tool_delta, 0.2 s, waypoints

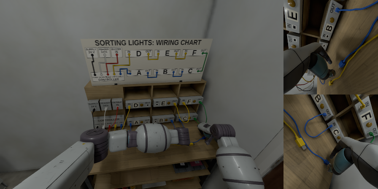R 485 659 550, 39 90 17, -28 -5 96, 14, tips 21 34 153, 23 82 155, 9 55 93. L 86 655 508, -62 79 -2, 12 7 -99, 13, tips 21 -35 154, 23 -82 155, 8 -54 93. Base. Head 0 29. Camera 696, 0 48 88, 100 0 0

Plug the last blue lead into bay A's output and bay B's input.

R503500505500500499499t500499500i500500500m500500500 L503501505500500500499t500500500i500500500m500500500 B500500500
